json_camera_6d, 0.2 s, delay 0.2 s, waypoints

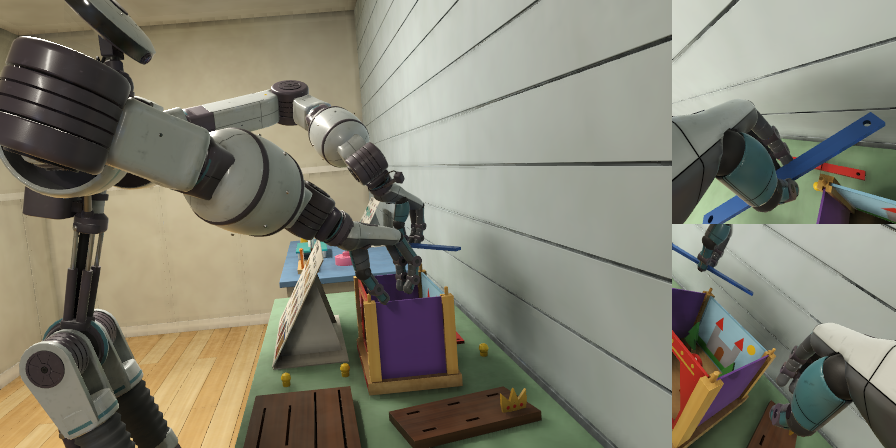R 110 125 1034, 35 90 24, 82 -42 38, 27, tips 22 34 153, 30 81 155, 6 81 154. L 198 48 1420, 11 98 14, -71 18 -68, 19, tips 23 -34 154, 30 -73 155, 6 -73 155. Base. Camera 1252, -9 -99 -11
{"right": {"position": [0.110, 0.125, 1.034], "rotation": [-0.447, -0.059, 0.893, 0.822, -0.422, 0.383], "gripper": 0.027, "thumb": [0.022, 0.034, 0.153], "index": [0.030, 0.081, 0.155], "middle": [0.006, 0.081, 0.154]}, "left": {"position": [0.198, 0.048, 1.420], "rotation": [0.693, 0.026, -0.720, -0.712, 0.182, -0.678], "gripper": 0.019, "thumb": [0.023, -0.034, 0.154], "index": [0.030, -0.073, 0.155], "middle": [0.006, -0.073, 0.155]}, "base": [0.000, 0.000, 0.000]}

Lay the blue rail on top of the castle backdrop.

{"right": {"position": [0.110, 0.126, 1.033], "rotation": [-0.447, -0.059, 0.893, 0.822, -0.421, 0.383], "gripper": 0.027, "thumb": [0.022, 0.034, 0.153], "index": [0.030, 0.082, 0.154], "middle": [0.006, 0.081, 0.154]}, "left": {"position": [0.208, 0.056, 1.370], "rotation": [0.439, 0.058, -0.897, -0.890, 0.164, -0.425], "gripper": 0.004, "thumb": [0.026, -0.054, 0.149], "index": [0.029, -0.060, 0.151], "middle": [0.006, -0.068, 0.152]}, "base": [0.000, 0.000, 0.000]}
